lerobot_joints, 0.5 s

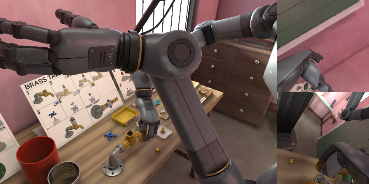R joints 47 51 -63 106 94 -60 -76, 484 -54 142, 21 9 -97, -55 83 -4, 11, tips 17 33 123, 25 58 124, 6 64 124, -14 43 56. L joints 26 13 -8 123 -33 -60 128, 621 245 624, 93 -33 17, -33 -94 -2, 96, tips 17 13 122, 29 -106 123, 6 -107 125, -18 -107 121. Torso joints 783. Base. Camera 408 544 721, 14 -82 -55, -98 -18 0
{"right_j1.pos": 47.4, "right_j2.pos": 51.0, "right_j3.pos": -62.8, "right_j4.pos": 105.8, "right_j5.pos": 94.2, "right_j6.pos": -59.9, "right_j7.pos": -76.5, "right_grip.pos": 12, "right_thumb_x.pos": 17.1, "right_thumb_y.pos": 33.4, "right_thumb_z.pos": 122.7, "right_index_x.pos": 24.5, "right_index_y.pos": 58.4, "right_index_z.pos": 123.9, "right_middle_x.pos": 5.6, "right_middle_y.pos": 63.6, "right_middle_z.pos": 123.7, "right_ring_x.pos": -13.6, "right_ring_y.pos": 43.1, "right_ring_z.pos": 56.1, "left_j1.pos": 25.8, "left_j2.pos": 13.3, "left_j3.pos": -7.8, "left_j4.pos": 122.8, "left_j5.pos": -33.1, "left_j6.pos": -60.0, "left_j7.pos": 127.9, "left_grip.pos": 100, "left_thumb_x.pos": 16.9, "left_thumb_y.pos": 12.6, "left_thumb_z.pos": 122.0, "left_index_x.pos": 29.1, "left_index_y.pos": -106.0, "left_index_z.pos": 123.5, "left_middle_x.pos": 5.6, "left_middle_y.pos": -106.9, "left_middle_z.pos": 124.6, "left_ring_x.pos": -18.0, "left_ring_y.pos": -107.0, "left_ring_z.pos": 121.0, "t1.pos": 783.3, "forward.pos": 0.0, "left.pos": 0.0, "turn_left.pos": 0.0}

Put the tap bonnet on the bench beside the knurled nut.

{"right_j1.pos": 39.8, "right_j2.pos": 53.4, "right_j3.pos": -65.2, "right_j4.pos": 110.6, "right_j5.pos": 81.7, "right_j6.pos": -43.8, "right_j7.pos": -55.0, "right_grip.pos": 0, "right_thumb_x.pos": 18.6, "right_thumb_y.pos": 47.8, "right_thumb_z.pos": 117.8, "right_index_x.pos": 24.6, "right_index_y.pos": 53.6, "right_index_z.pos": 122.2, "right_middle_x.pos": 5.6, "right_middle_y.pos": 54.8, "right_middle_z.pos": 120.0, "right_ring_x.pos": -13.5, "right_ring_y.pos": 43.2, "right_ring_z.pos": 56.0, "left_j1.pos": 25.8, "left_j2.pos": 13.3, "left_j3.pos": -7.8, "left_j4.pos": 122.8, "left_j5.pos": -33.1, "left_j6.pos": -60.1, "left_j7.pos": 127.9, "left_grip.pos": 100, "left_thumb_x.pos": 16.8, "left_thumb_y.pos": 12.6, "left_thumb_z.pos": 122.0, "left_index_x.pos": 29.1, "left_index_y.pos": -105.9, "left_index_z.pos": 123.5, "left_middle_x.pos": 5.6, "left_middle_y.pos": -106.9, "left_middle_z.pos": 124.6, "left_ring_x.pos": -18.0, "left_ring_y.pos": -107.0, "left_ring_z.pos": 121.0, "t1.pos": 783.1, "forward.pos": 0.0, "left.pos": 0.0, "turn_left.pos": 0.0}
